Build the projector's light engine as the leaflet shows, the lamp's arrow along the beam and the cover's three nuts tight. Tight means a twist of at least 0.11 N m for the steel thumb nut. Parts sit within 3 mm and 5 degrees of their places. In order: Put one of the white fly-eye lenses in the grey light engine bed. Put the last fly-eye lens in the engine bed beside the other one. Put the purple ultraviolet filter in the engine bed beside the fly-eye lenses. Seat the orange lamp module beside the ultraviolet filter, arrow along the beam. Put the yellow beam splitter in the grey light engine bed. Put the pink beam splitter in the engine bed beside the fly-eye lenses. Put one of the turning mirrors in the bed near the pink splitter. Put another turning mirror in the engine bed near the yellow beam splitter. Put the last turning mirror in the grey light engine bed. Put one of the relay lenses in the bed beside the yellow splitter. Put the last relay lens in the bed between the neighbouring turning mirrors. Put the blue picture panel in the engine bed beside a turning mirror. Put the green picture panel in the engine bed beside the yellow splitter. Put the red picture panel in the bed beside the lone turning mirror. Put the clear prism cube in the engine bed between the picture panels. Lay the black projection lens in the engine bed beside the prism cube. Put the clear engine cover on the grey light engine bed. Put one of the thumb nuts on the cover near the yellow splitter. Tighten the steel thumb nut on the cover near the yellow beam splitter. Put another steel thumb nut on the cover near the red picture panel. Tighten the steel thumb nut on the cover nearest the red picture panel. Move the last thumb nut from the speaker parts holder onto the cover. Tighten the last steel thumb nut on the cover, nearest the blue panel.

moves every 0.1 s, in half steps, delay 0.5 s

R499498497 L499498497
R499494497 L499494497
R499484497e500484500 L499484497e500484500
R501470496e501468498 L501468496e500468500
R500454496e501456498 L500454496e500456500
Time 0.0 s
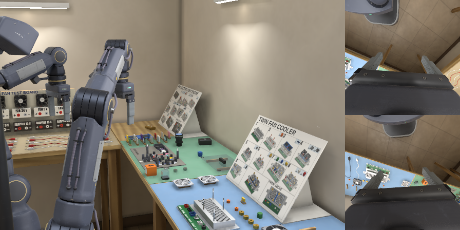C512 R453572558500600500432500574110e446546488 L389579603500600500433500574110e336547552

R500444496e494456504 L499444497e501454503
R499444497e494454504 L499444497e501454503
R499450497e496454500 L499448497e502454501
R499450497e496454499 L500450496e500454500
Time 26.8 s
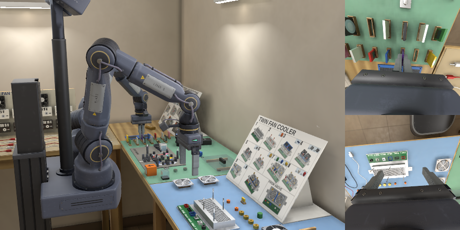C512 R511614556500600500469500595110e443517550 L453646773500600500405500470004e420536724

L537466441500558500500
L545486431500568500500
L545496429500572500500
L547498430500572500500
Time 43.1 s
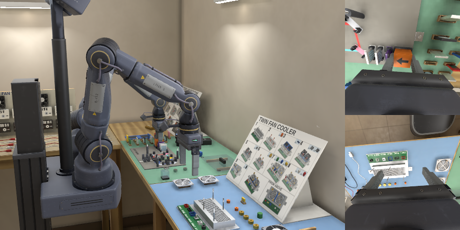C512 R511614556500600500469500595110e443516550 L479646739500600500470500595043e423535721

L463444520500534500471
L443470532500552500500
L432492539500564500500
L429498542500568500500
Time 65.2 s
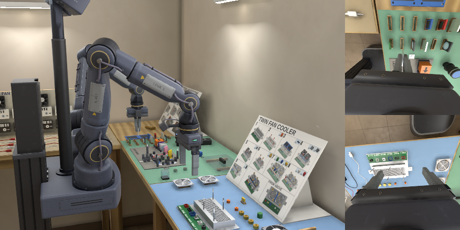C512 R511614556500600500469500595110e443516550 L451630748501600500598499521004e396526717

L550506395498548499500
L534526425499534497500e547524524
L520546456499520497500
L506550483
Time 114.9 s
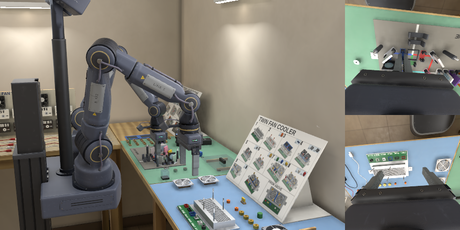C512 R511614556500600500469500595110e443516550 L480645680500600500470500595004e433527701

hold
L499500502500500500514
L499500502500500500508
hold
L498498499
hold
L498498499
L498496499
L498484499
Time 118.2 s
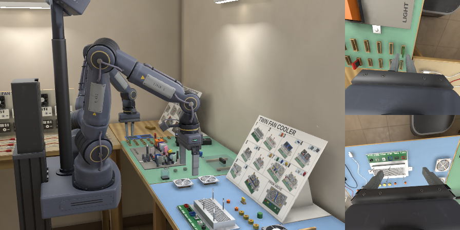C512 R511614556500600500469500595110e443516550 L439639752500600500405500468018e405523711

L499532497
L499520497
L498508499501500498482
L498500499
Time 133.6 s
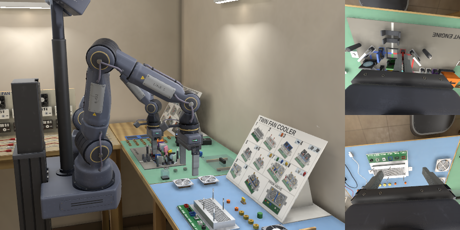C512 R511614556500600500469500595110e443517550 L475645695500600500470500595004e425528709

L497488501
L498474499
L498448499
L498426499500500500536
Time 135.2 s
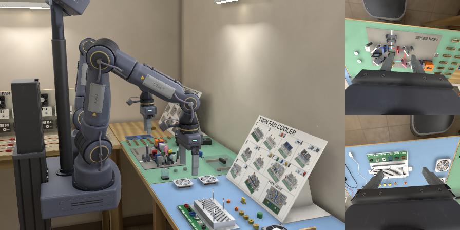C512 R511614556500600500469500595110e443517550 L466618698500600500469500595048e400519702

B500479500
B500466500
B501455499
B501446499
B501439499
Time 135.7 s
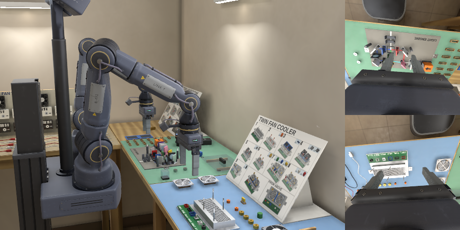C512 R511614556500600500469500595110e443517549 L466618698500600500469500595048e399519701

B500434499
B501431499
L500498496 B501433499
B501434499
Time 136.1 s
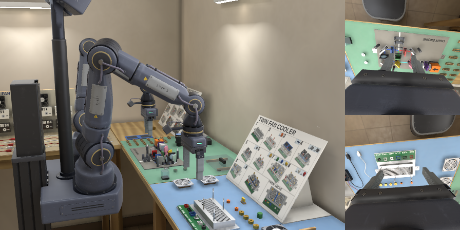C512 R516614541500600500469500595110e449517532 L471618683500600500469500595048e405518684

B500441499
B500447499
B500459499
B501469500
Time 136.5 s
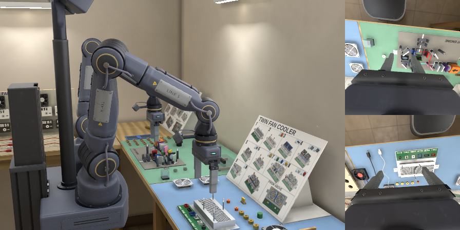C512 R524614515500600500470500595110e457517506 L479618657500600500469500595048e414519658

B501482500
hold
hold
hold
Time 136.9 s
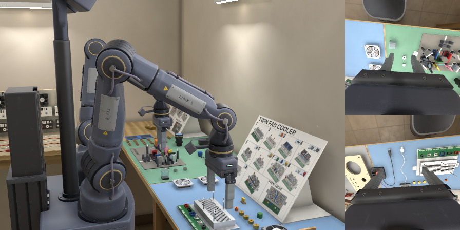C512 R531614494500600500470500595110e462517489 L486618636500600500469500595048e419519641

hold
hold
hold
hold
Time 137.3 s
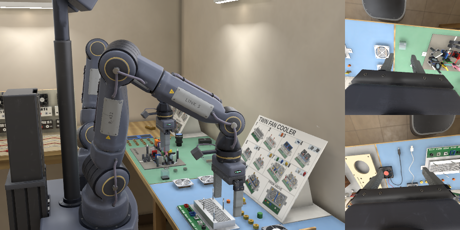C512 R533614486500600500470500595110e465517481 L489618628500600500470500595048e422519633

L498520499
L499542497
L499574497
L499590497
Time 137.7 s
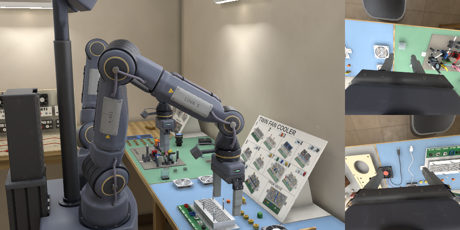C512 R533614487500600500470500595110e465517481 L489618629500600500470500595048e422519633

L499584497
L498556499
L498526499
hold
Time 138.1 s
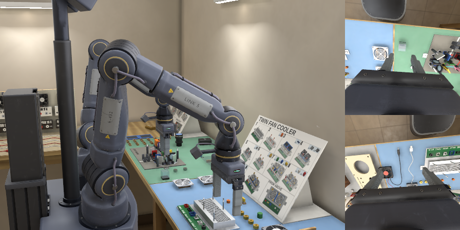C512 R533614487500600500470500595110e465517481 L489624629500600500470500595048e425519634

hold
hold
hold
L497512501
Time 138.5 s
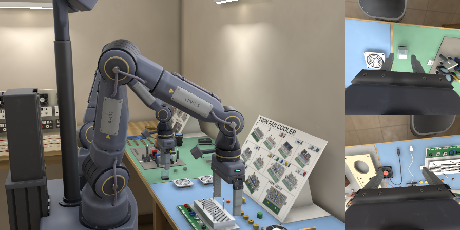C512 R533614487500600500470500595110e465517481 L489639628500600500470500595048e437523639

L497526501
L498534499
L500530500
L498520499
L498508499501502498460
L498500499500502500460
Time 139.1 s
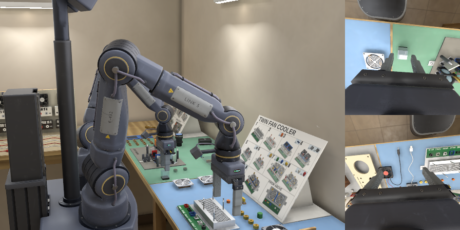C512 R533614487500600500470500595110e465517481 L489640628500600500470500595048e438523639

L498498499500500500460
hold
hold
L498500499500500500466
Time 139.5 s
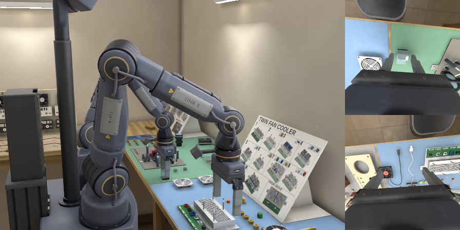C512 R533614487500600500470500595110e465517481 L489646629500600500470500595048e443526640

hold
hold
L498496499
L498484499
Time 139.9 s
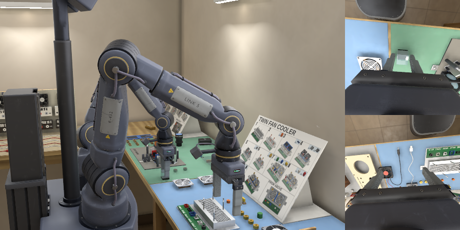C512 R533614487500600500470500595110e465517481 L489646628500600500470500595033e443526640

L497464501
L499436504500502500500
L497416509500508500500
L491426537500528500500
L484452567500552500500
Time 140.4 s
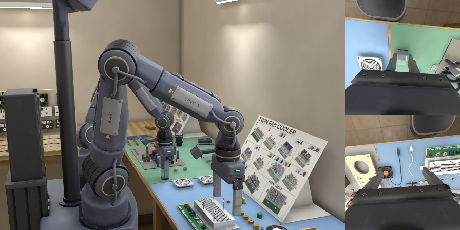C512 R533614487500600500470500595110e465517481 L489646628500600500470500595029e443526640

L481480587500566500500
L479494590502568501500
L477498592502570501500
L477498592502572501500
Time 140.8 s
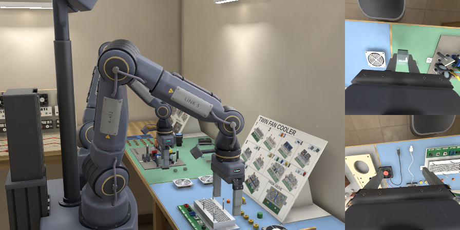C512 R533614487500600500470500595110e465517481 L489633630500600500474500597029e433522638

L477498592501572498500
L479500590501572498500
L479500592502572501500
L479500592502572501500
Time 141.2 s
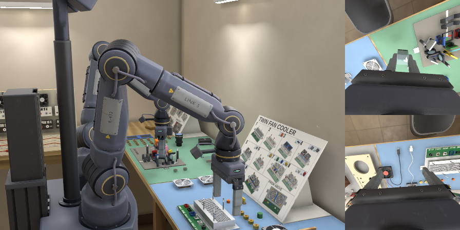C512 R533614487500600500470500595110e465517481 L486629647500600500519500598029e426521638

L478500588502570501500
L479504580500564500500
L484522560500548500500
L490540539501532498500
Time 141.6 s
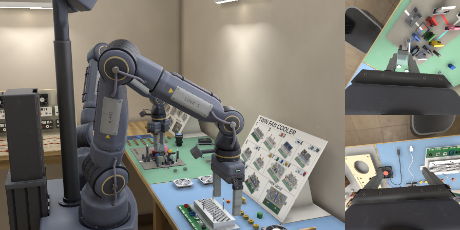C512 R533614487500600500470500595110e465517481 L481629668500600500569500573029e424523643

L496546518503516499500
L498540506
L498522499
hold
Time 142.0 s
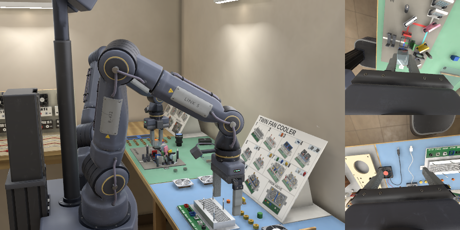C512 R533614487500600500470500595110e465517481 L478630684500600499592500540029e424526647

L499500497500500500500
hold
hold
L499500497
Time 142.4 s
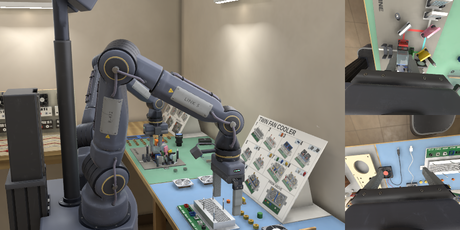C512 R533614487500600500470500595110e465517481 L477639687500600500595500530029e427530653

L500504496
L500508496
L499508497
L498508499
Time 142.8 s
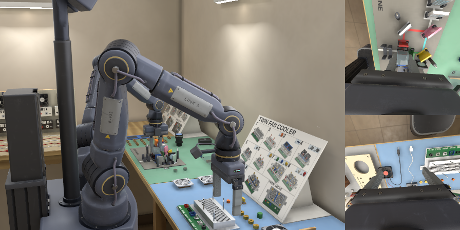C512 R533614487500600500470500595110e465517481 L477640687500600500595500530029e427531653

L498508499
L498510499
L498510499
L498510499
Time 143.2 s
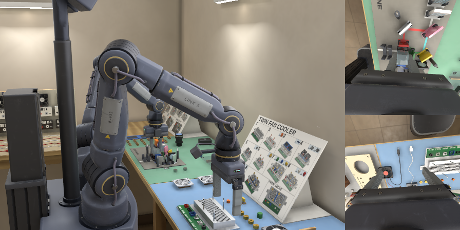C512 R533614487500600500470500595110e465517481 L477641687500600500595500530029e427531654

L499508497e498508510
L499508497
L498508499500500500500
hold
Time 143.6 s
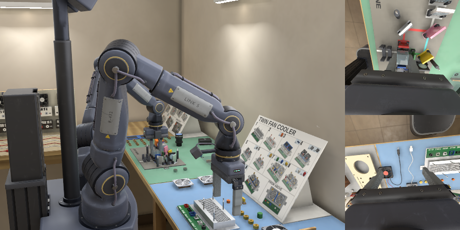C512 R533614487500600500470500595110e465517481 L477643687500600500595500530029e428532655

hold
hold
L500502500500500500514
L500502500500500500505
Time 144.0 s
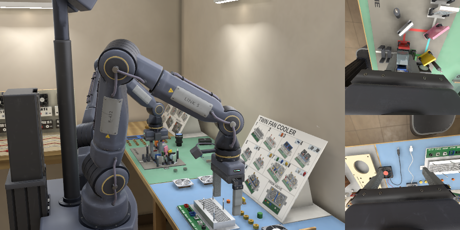C512 R533614487500600500470500595110e465517481 L477645687500600500595500530029e428533656

hold
hold
hold
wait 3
L496488499
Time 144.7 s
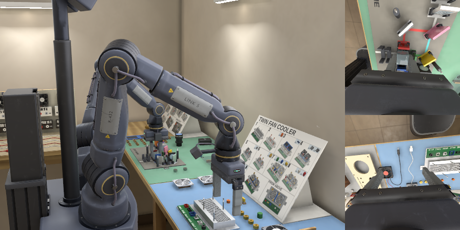C512 R533614487500600500470500595110e465517481 L477646687500600500595500530036e428534657

L498474499
L502450505504500501500
L510428514509498505500
L521432540523496513532
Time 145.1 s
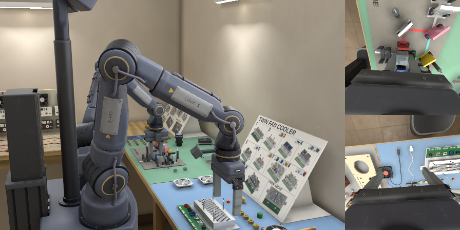C512 R533614487500600500470500595110e465517481 L478646687500600500595500530034e429534657

L539460579543494522500
L553486605558492528500
L559494611564492530500
L561490612568492529500
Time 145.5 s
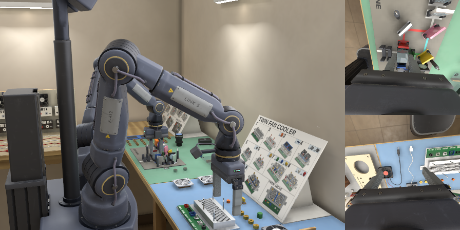C512 R533614487500600500470500595110e465517481 L478639688499600502595500530034e427531653

L562488610568492529500
L562486610569492528500
L563486611571494528500
L559488601565496526500
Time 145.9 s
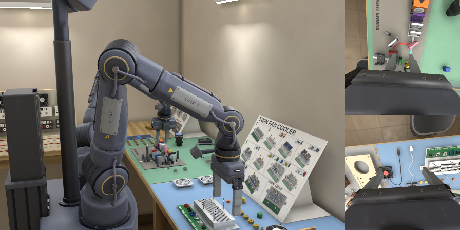C512 R533614487500600500470500595110e465517481 L485632701486596526594504534034e436533653

L552498585556498523500
L536510558541498515500
L517526530523500508500
L504526508
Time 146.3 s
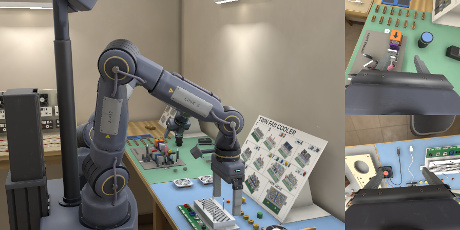C512 R533614487500600500470500595110e465517481 L498630724467570563590505542066e460546654

L497516501
hold
hold
hold
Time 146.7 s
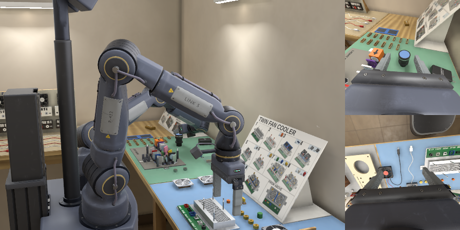C512 R533614487500600500470500595110e465517481 L509629741457536582589501546066e479568653

hold
L492506505503500499500
L487512512
L483516523
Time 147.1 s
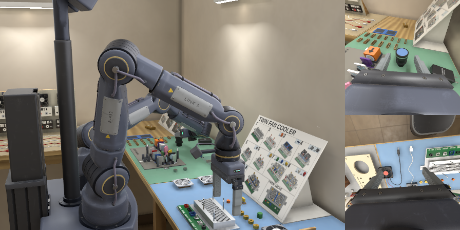C512 R533614487500600500470500595110e465517481 L510633742456533584589501546066e481573653

L483514528
L481514529
L485510522
L491504514
L496500505500500500460
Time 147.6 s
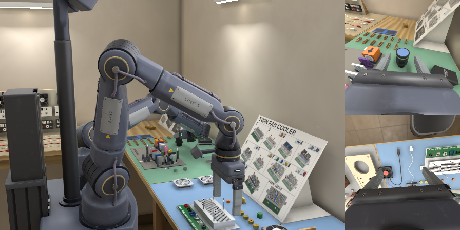C512 R533614487500600500470500595110e465517481 L508635744457532584589500546066e481574654

L497498501500500500460
L498498499500500500460
L498498499500500500460
L499498497500500500460
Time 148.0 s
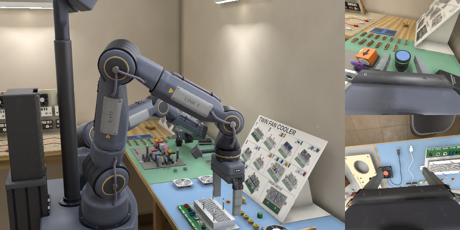C512 R533614487500600500470500595110e465517481 L505638749457532584589500546066e480578656

L499498497500500500490
L499496497500500500490
L498482499500500500490
L498462499
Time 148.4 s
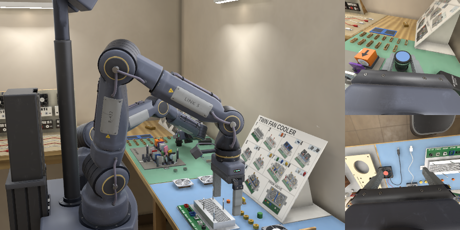C512 R533614487500600500470500595110e465517481 L505638750456532584589500546042e479578657

L498432499501500498500e484456498
L494412493500500496500e475436497
L478422473496494477500
L462448447491490456500
L448478427485484441500
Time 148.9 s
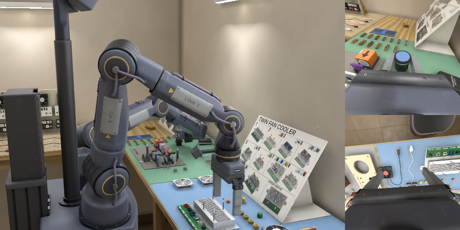C512 R533614487500600500470500595110e465517481 L505636750456532584589500546042e479578657

L442498421483482436500
L443508419481478435500
L441508416479476435500
L443508417476474438500
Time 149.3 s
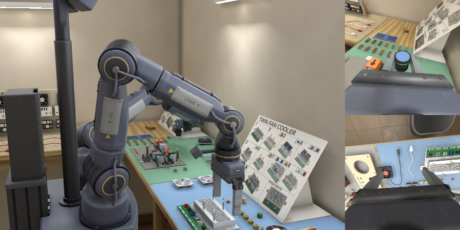C512 R533614487500600500470500595110e465517481 L503622746458539582587492548042e474564656

L443508417475470440500
L442508415473468441500
L444506415470466442500
L444504415468464443500
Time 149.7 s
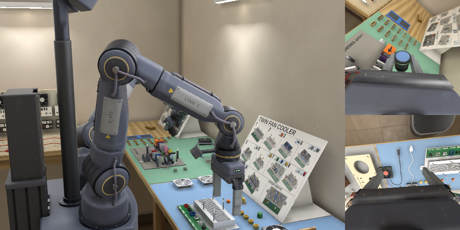C512 R533614487500600500470500595110e465517481 L490621728474567570567460563042e452537651

L446504416466464447500
L444504415463462450500
L445502413460462453500
L446500416459462455500
